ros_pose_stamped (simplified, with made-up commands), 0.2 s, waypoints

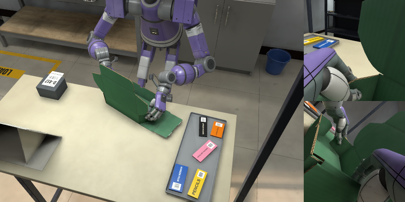R 484 -102 857, 47 14 -87, 58 69 42, 51, tips 15 13 124, 21 79 125, 4 79 125, -13 77 122. L 594 120 849, 45 -51 -73, -83 -53 -15, 0, tips 15 -39 124, 21 -51 126, 4 -51 125, -13 -48 122. Base. Camera 1414 398 1916, -64 -20 -74, -28 96 -2
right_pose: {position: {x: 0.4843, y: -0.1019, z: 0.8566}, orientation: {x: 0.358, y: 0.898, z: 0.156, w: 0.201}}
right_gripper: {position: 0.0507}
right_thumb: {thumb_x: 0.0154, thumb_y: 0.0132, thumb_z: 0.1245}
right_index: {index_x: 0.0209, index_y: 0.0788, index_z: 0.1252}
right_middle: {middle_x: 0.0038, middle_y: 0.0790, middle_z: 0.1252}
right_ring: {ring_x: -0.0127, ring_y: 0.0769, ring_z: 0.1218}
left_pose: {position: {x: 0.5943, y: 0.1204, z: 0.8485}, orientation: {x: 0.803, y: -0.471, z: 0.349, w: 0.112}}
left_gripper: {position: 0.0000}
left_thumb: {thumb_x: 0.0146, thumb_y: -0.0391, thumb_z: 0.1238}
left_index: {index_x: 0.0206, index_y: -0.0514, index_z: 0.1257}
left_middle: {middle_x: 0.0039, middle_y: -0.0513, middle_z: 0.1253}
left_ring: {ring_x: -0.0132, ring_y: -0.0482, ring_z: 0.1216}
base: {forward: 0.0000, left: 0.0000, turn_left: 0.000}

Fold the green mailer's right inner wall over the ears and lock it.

right_pose: {position: {x: 0.4839, y: -0.1025, z: 0.8565}, orientation: {x: 0.359, y: 0.898, z: 0.156, w: 0.200}}
right_gripper: {position: 0.0346}
right_thumb: {thumb_x: 0.0155, thumb_y: 0.0176, thumb_z: 0.1244}
right_index: {index_x: 0.0209, index_y: 0.0736, index_z: 0.1250}
right_middle: {middle_x: 0.0038, middle_y: 0.0747, middle_z: 0.1249}
right_ring: {ring_x: -0.0127, ring_y: 0.0755, ring_z: 0.1217}
left_pose: {position: {x: 0.5946, y: 0.1206, z: 0.8479}, orientation: {x: 0.803, y: -0.471, z: 0.349, w: 0.112}}
left_thumb: {thumb_x: 0.0155, thumb_y: -0.0664, thumb_z: 0.1107}
left_index: {index_x: 0.0183, index_y: -0.0254, index_z: 0.1114}
left_middle: {middle_x: 0.0041, middle_y: -0.0501, middle_z: 0.1249}
left_ring: {ring_x: -0.0112, ring_y: -0.0438, ring_z: 0.1191}
base: {forward: 0.0001, left: 0.0000, turn_left: 0.000}
